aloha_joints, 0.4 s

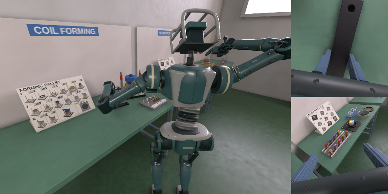R joints 33 138 -4 133 -78 34 48, 403 -321 444, 89 0 -47, 1 -100 0, 110. L joints -37 56 39 107 -105 89 -62, 285 503 14, 12 -18 -98, -84 -55 0, 40. Torso joints 364. Base. Camera -742 275 599, 90 -3 -43, -2 -100 2
[-0.643, 0.976, 0.686, 1.865, -1.839, 1.560, -1.086, 0.36, 0.579, 2.408, -0.069, 2.326, -1.365, 0.594, 0.841, 1.00, 0.364, 0.000, 0.000, 0.000]

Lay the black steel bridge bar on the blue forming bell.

[-0.643, 1.011, 0.779, 1.910, -1.784, 1.653, -1.039, 0.27, 0.582, 2.406, -0.073, 2.327, -1.365, 0.594, 0.840, 1.00, 0.365, 0.000, 0.000, 0.000]
